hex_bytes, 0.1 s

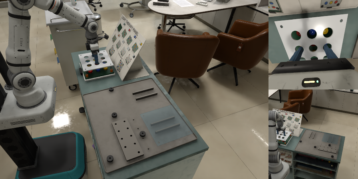R -246 691 1076, 0 100 0, 36 0 -93, 76. Base. Camera 781, 1 66 75, 100 -1 0

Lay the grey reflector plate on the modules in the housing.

7FF7FC822800800800669800800800
